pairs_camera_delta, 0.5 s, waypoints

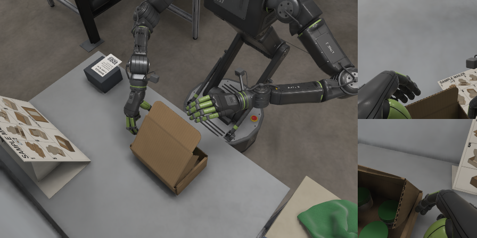R -122 23 1085, 41 72 56, -68 65 -35, 70, tips 15 4 124, 21 87 126, 7 90 125, -10 41 66, -21 39 60. L 51 -25 938, -84 40 37, 45 13 88, 55, tips 15 -12 124, 21 -82 125, 4 -82 125, -12 -83 122, -28 -85 110. Base. Camera 1801, -2 -53 -85

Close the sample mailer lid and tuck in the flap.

R: position x=+8 y=-1 z=-7 rotation rx=+1.3 ry=+2.2 rz=+2.4 grip=+4 thumb thumb_x=+0 thumb_y=-2 thumb_z=+0 index index_x=+3 index_y=+4 index_z=+0 middle middle_x=+0 middle_y=+2 middle_z=+0 ring ring_x=+0 ring_y=+0 ring_z=+0 little little_x=+0 little_y=+0 little_z=+0 | L: position x=-24 y=-6 z=-20 rotation rx=+8.6 ry=+9.6 rz=-10.3 grip=+12 thumb thumb_x=+0 thumb_y=+6 thumb_z=+0 index index_x=+0 index_y=-6 index_z=+0 middle middle_x=+0 middle_y=-6 middle_z=+0 ring ring_x=+0 ring_y=-6 ring_z=+0 little little_x=+0 little_y=-5 little_z=-1 | base forward=+0 left=+0 turn_left=+0.0
